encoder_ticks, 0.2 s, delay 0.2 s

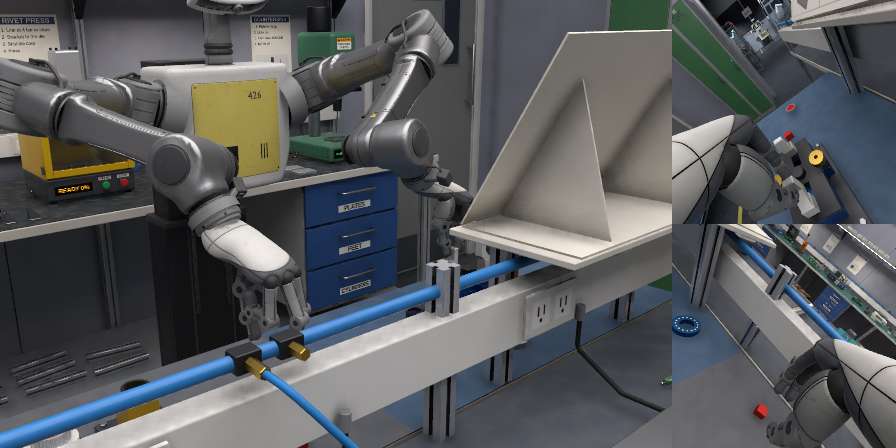R joints 85 66 -91 84 89 -39 21, 793 -355 141, 0 0 -100, 95 32 0, 32, tips 15 26 134, 26 75 136, 7 75 136, -11 43 71. L joints 107 26 -111 84 104 -97 164, 673 108 126, -1 6 -100, 6 -100 -6, 2, tips 16 -37 134, 18 -63 136, 7 -48 70, -11 -46 62. Torso joints 706. Camera 1452 -762 501, -76 59 -27, 62 79 -2
3012,2800,1007,3000,3058,1606,2285,32,15,26,134,26,75,136,7,75,136,-11,43,71,3266,2341,789,3008,3229,946,3910,2,16,-37,134,18,-63,136,7,-48,70,-11,-46,62,706

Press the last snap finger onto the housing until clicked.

3013,2801,1006,3002,3056,1606,2287,33,15,26,134,26,75,135,7,75,136,-11,43,71,3299,2391,795,3090,3212,948,3891,19,14,-24,134,16,-77,136,7,-46,76,-11,-45,69,706
